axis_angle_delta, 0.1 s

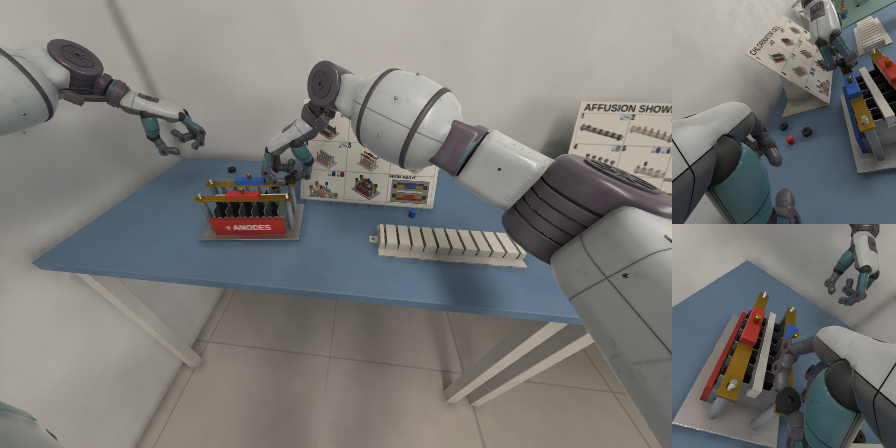R 709 342 109, 0 0 -100, -18 98 0, 3, tips 9 41 133, 41 74 134, 9 55 93. L 689 672 153, 11 -10 -99, -70 70 -14, 18, tips 25 -32 134, 25 -85 135, 9 -55 92. Camera 256 31 420, 71 28 -65, 37 -93 0

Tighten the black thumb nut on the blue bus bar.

right position: 0.0 0.0 0.0; gripper: 0.0; thumb: 0.5 0.2 -0.1; index: -0.3 -0.3 -0.1; middle: 0.0 0.0 -0.1
left gripper: 1.8; thumb: 0.0 0.0 0.0; index: 0.0 -0.1 0.0; middle: 0.0 0.0 0.0
